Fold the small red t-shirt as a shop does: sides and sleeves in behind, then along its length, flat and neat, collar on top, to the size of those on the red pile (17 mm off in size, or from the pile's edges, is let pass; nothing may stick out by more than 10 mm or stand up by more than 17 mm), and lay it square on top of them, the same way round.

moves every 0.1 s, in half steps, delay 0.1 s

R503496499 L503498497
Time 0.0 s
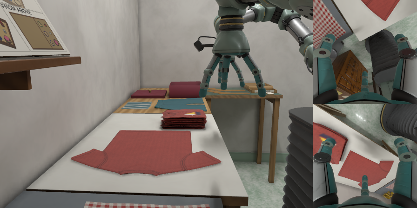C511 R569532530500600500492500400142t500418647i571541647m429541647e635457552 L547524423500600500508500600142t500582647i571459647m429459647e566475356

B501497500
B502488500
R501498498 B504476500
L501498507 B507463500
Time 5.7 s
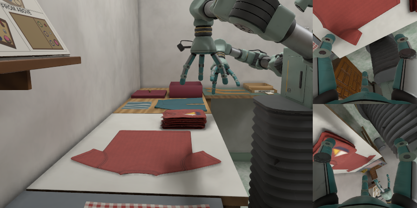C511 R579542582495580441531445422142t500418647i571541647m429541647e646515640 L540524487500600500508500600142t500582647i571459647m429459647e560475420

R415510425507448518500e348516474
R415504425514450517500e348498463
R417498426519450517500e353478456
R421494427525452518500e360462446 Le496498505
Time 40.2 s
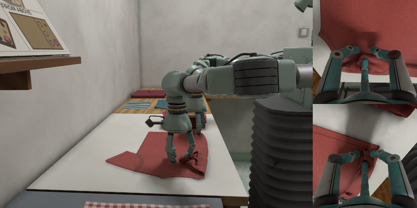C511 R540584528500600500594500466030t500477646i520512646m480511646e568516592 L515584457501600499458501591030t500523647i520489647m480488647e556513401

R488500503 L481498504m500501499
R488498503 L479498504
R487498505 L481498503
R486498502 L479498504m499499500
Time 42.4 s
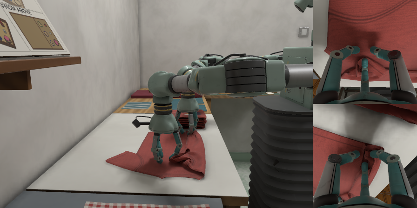C511 R533584530500600500594500466030t500477646i520512646m480511646e567516591 L504584459500600499458501591030t500523647i520489647m480488646e553514409

R496470500 L497468501
R495462502 L496462500
R495458502 L493458501
R494454504 L494454499
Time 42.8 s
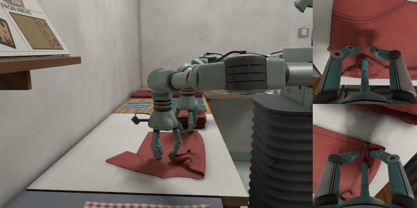C511 R532580530500600500594500466030t500477646i520512646m480511646e567513591 L504580459500600499457501591030t500523647i520489647m480488646e553511409

R493450506 L490450498
R493450510 L488450492
R493450516 L486450487
R493452521 L483452484
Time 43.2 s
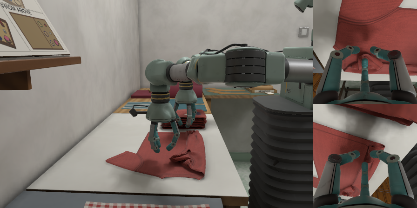C511 R531574531500600500594500466030t500477646i520512646m480511646e567509591 L502574459500600499458501591030t500523647i520489647m480488646e553508410

R494456524 L483456479
R496460524 L483460479
R496466524 L486466478
R497472521 L488472482
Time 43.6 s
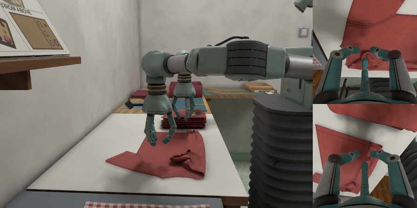C511 R529567535500600500594500466030t500477646i520512646m480511646e569504593 L499567455500600499458501591030t500523647i520489647m480488646e553503411

R498480514 L494480489
R500488509 L499488493
hold
hold
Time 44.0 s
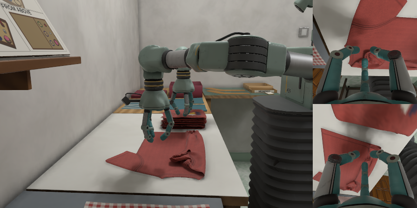C511 R529564537500600500594500466030t500477646i520512646m480511646e570503594 L497564454500600499457501591030t500523647i520489647m480488646e553502411

hold
hold
R508500497t500501499i498498499m502499499 L513498501t500498499i497501499m502501499
R515504496t500508497i489493495m511494495 L523498502t500492497i490506496m510506496
R523508493t500501500i498498499m503499499 L536500503t500498499i497502499m502501499
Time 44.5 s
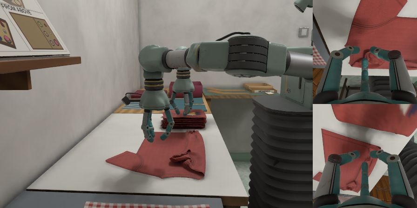C511 R529564537500600500594500466028t500478646i519511646m481511646e570503594 L498564453501600499458501591028t500522646i519489646m480489646e554502410

R528512491t500508497i490494495m511494495 L542502503t500492497i491506495m509505496
R532516488t500498502i504502503m497502503 L548506506t500502502i503498502m498499502
R532520488t500503499i496498499m503498499 L550508505t500498499i496502499m503502499
R532524488t500497503i506503504m494503504 L552514506t500504502i505497503m495497503
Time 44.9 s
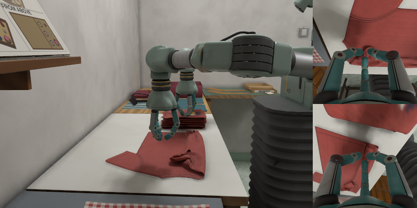C511 R533567535500600500594500466016t500482645i513508645m487508645e570505595 L505565454500600499458501591017t500518645i513492645m486492645e555502405

R531526490 L553518504502498501500i504498502m497498502
R530528492 L550522505
R527530493t500499500 L546524505
R523532493i501501500 L540526505
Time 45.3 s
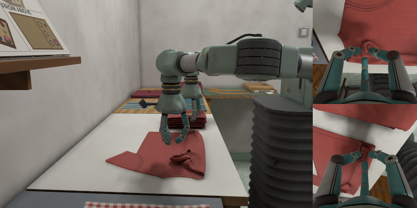C511 R537571534500600500594500466023t500480647i517509647m483509647e570507596 L511568455500600500457500590023t500520646i517491646m483490646e557503401

R518532495 L534528502
R515532496 L526530501
R512534497 L522534501
R510532498 L517534501
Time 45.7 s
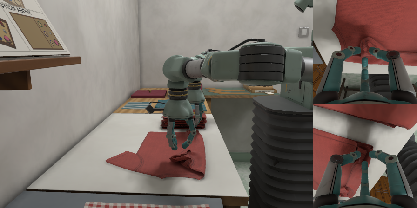C511 R540576533500600500594500466024t500480646i517510647m483510647e570510596 L516573455500600500457500590023t500520646i517490647m483490647e558506399

R507530499 L514536502
R504528500 L511534500
R504524500 L507530499
L504518500
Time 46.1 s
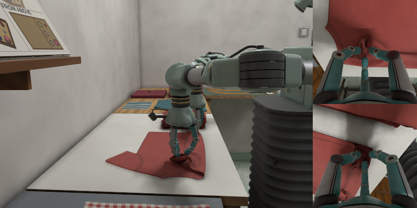C511 R540582533500600500594500466024t500480646i518510647m483510647e570514596 L518579455500600500457500590023t500520646i517490647m483490647e558510398

hold
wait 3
R502498501
hold
Rt500505500i495497500m505497500 L503498499t500495500i496502500m504503500
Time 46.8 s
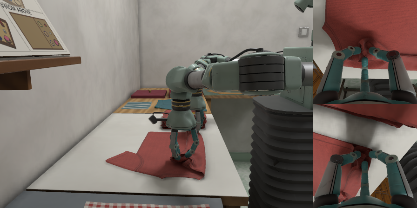C511 R541583533500600500594500466024t500480646i518510647m483510647e570515596 L518580455500600500457500590023t500520646i517490647m483490647e558511398

R502500501
Rt500505500m505497500 L503500499i495503500m504503500
Rt500505500i495497500m506497500 Lt500495500i495503500m505502500
Rt500505500i495497500m505497500 Li495503500m505502500
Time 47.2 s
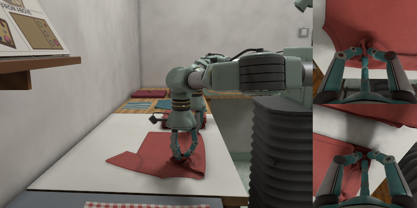C511 R541583533500600500594500466013t500485647i513507647m488507647e570515596 L518581455500600500457500590014t500515646i513493647m487493647e558511398

Rt500505500i495497500m506497499 Lt500495500i495503500m505502500
Rt500505500i495497499m506497499 Lt500495500i495503500m505503500
Rt500505500i495497499m505497499 Lt500495500i495503500m505503500
Rt500505500i495497500m505497500 Lt500495500i494503500m505503500
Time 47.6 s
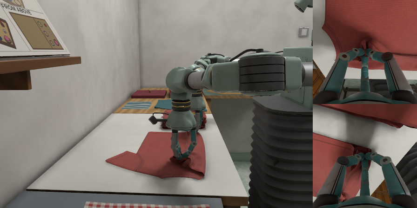C511 R541583533500600500594500466001t500491647i508504647m494504647e570515596 L518581455500600500457500590004t500510647i508495648m492495647e558511398

Rt500506500i495497500m505497500 Lt500493499i493504499m506504499
Rt500507499i494497499m506496499 Lt500497499i492505498m507505499
Rt500504498i495498497m505497497 Lt500492496i490506494m509506495
Rt500513493i484491490m517490489 Lt500482490i479513485m520512486
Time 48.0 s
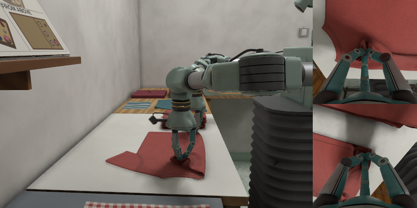C511 R541583533500600500594500466000t500494648i507504648m494504649e570515596 L518581455500600500457500590001t500510649i506496649m494496649e558511398

Rt500521487i474485480m527484479 Lt500474485i470517476m529517476
R502496501t500526483i468482474m532481472 L502494501t500472483i468519472m531519473
R502492501 L502490501
R500486500i469482474 L502484501
R500482500 L502478501
R500480500 L502476501
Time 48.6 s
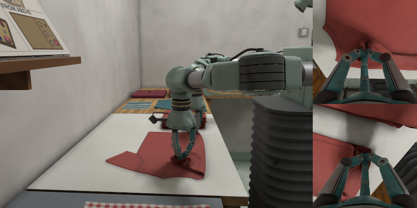C511 R540582533500600500594500466000t500495648i505503648m495504649e570514596 L518580455500600500457500590000t500509648i505495649m495495648e558510398

R500480500 L502476501
R500480500 L503478499
R500482500 L503478499
R503486499 L503482499
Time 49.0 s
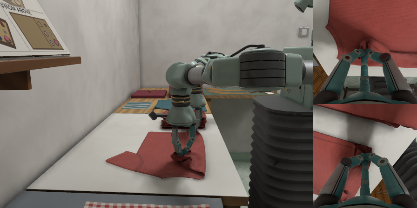C511 R540580533500600500594500466000t500495648i505503648m495504649e570513596 L518577455500600500457500590000t500509648i505495649m495495648e558509398

R503490499
hold
hold
Rt500501499i498499499m501498498 L502498501
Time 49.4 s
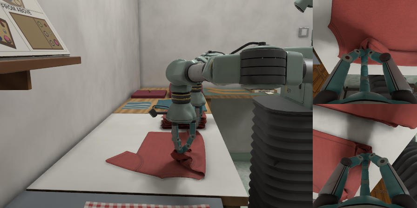C511 R540578533500600500594500466000t500495648i505503648m495504649e570512596 L518575455500600500457500590000t500509648i505495649m495495648e558508397

Rt500500499i499500499m501499498
R502498501m501500498
Rt500503498i496498497m504498497
Rt500505497i494497496m506497496
Rt500505497i493496496m507496496
hold
R501496498t500499499i498499498m502499498
R502496496t500490500i508505499m493504499
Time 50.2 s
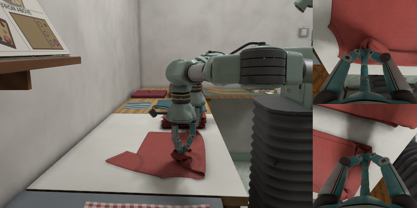C511 R540578533500600500594500466000t500493647i506504648m494505648e570512596 L518575455500600500457500590000t500509648i505495649m495495648e558508398

R501496494t500487499i513508499m487508499
R500496491t500485500i513508500m487508500
R498494490t500491500
R499494488i504502500m496502500
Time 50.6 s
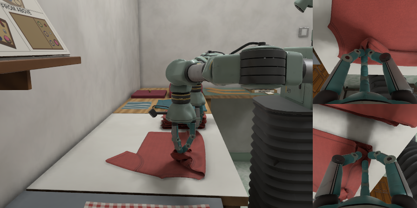C511 R540578532500600500594500466026t500479646i518511647m482511647e569512595 L518575455500600500457500590000t500509648i505495649m495495648e558508398

R499494488
R499494488
R499494488i500499500m500499500
R498494490
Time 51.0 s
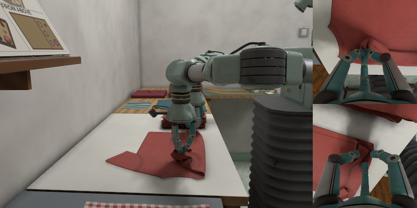C511 R539578530500600500594500466031t500477647i520512647m480512647e569512594 L518575455500600500457500590000t500509648i505495649m495495648e558508398

R500494491
R501496494
hold
hold
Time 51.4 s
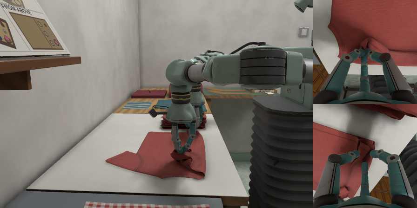C511 R539577529500600500594500466030t500477647i520511647m480511647e568512592 L518575455500600500457500590000t500509648i505495649m495495648e558508398

hold
R503502499t500503500i498499500m502499500
R503506499t500505499i494497498m506497498
R503512499t500502500i498499500m502499500
R504516500t500505498i493496497m506496497
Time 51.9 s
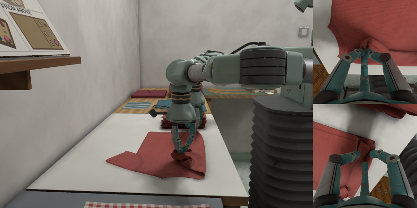C511 R539578528500600500594500466023t500480646i517510646m483510646e568512592 L518575455500600500457500590000t500509648i505495649m495495648e558508398

R504518500499500502500t500499501i501501501m498501501
R505520498m498501501
R505520498t500498501
R505520498
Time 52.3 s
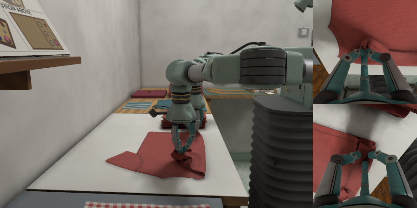C511 R539580528500600500594500466022t500480647i516509646m484509646e568514592 L518575455500600500457500590000t500509648i505495649m495495648e558508398

R504516500
R504514500
hold
hold
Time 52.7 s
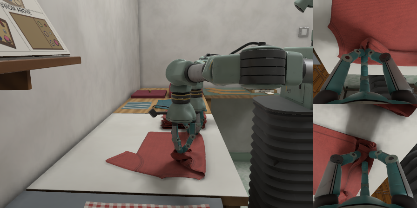C511 R540584528500600500594500466024t500480647i517510647m482510647e568516592 L518575455500600500457500590000t500509648i505495649m495495648e558508398

hold
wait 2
Rt500504500i497498500m503498500
Rt500505500i496497500m504498500
Rt500505500i496497500m504498500
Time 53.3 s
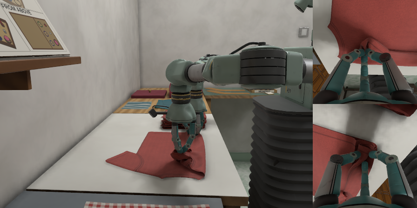C511 R540584528500600500594500466023t500480647i517510647m483510647e568516592 L518575455500600500457500590000t500509648i505495649m495495648e558508398

Rt500505500i495497500m504497500
Rt500505500i495497500m504497500
Rt500505500i495497500m504497500
Rt500505500i495497500m505497500
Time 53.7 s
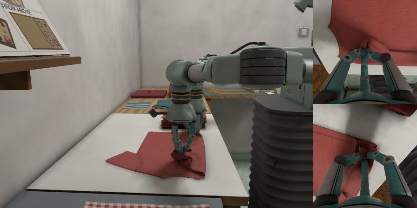C511 R540584528500600500594500466011t500487647i512507647m487507647e568516592 L518575455500600500457500590000t500509648i505495649m495495648e558508398

Rt500506500i495497500m505497500
Rt500506499i495497499m505497499
Rt500507499i494496499m506496499
Rt500503499i493496499m507496499
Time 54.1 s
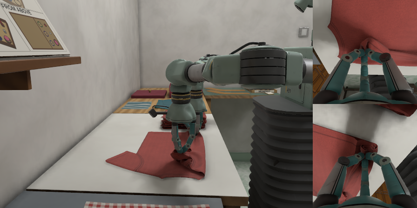C511 R540584528500600500594500466004t500490648i508505648m491506648e568516592 L518575455500600500457500590000t500509648i505495649m495495648e558508398

Ri497498498m507495498
Rt500506497i495496497m505496497
Rt500515493i484490490m516491490
Rt500523487i475485481m525485481
Rt500528482i469481473m531481473
hold
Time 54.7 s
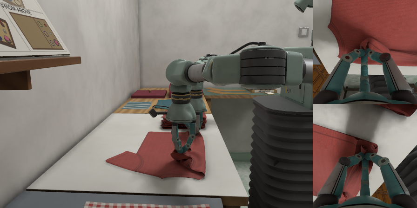C511 R540584528500600500594500466001t500491648i506505648m493505648e568516592 L518575455500600500457500590000t500509648i505495649m495495648e558508398

Ri470481474
hold
hold
R504498500
hold
R506498501
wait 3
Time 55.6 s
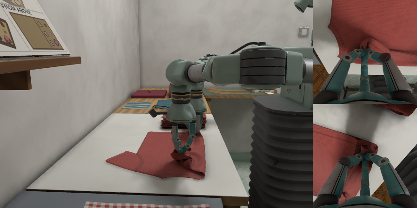C511 R540584528500600500594500466001t500491648i506505648m493505648e568516592 L518575455500600500457500590000t500509648i505495649m495495648e558508398

hold
hold
hold
Rm530481474
R503498499
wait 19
R504496502 L504490500
R504492500 L507482499
R506486501 L512474499
R506484501 L514468498
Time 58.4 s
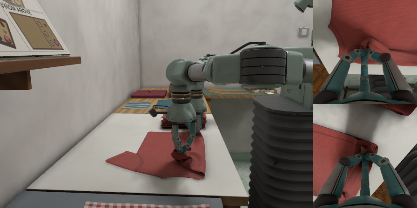C511 R540584528500600500594500466001t500491648i506505648m493505648e568516593 L519574455500600500457500590000t500509648i505495649m495495648e559507397

R509480500 L518462499
R509480500 L519460497
R511478500 L523458497
R511478500 L526456496
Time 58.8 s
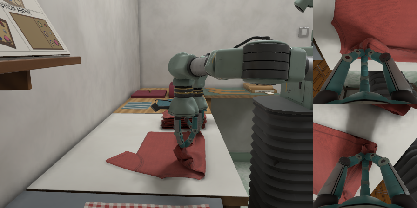C511 R541582528500600500594500466001t500491648i506505648m493505648e568515593 L520569455500600500457500590000t500509648i505495649m495495648e559504396

R513478499 L528454497
R513478499 L530456496
R516478498 L532456497
R516480498 L535460496
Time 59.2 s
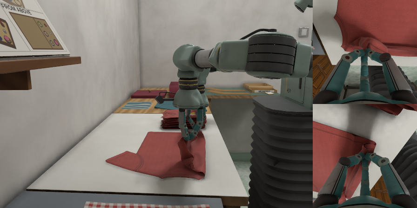C511 R543578528500600500594500466001t500491648i506505648m493505648e568513593 L525562454500600500457500590000t500509648i505495649m495495648e562500394

R518480499 L536460494
R518482499 L537464495
R519482497 L538466493
R519484497 L539468496
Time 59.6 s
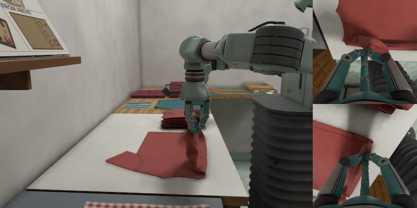C511 R545576527500600500594500466001t500491648i506505648m493505648e569511594 L530557453500600500457500590000t500509648i505495649m495495648e564497391

R519486497 L537472497
R518488499 L535476496
R516490498 L530480496
R513490499 L528482497
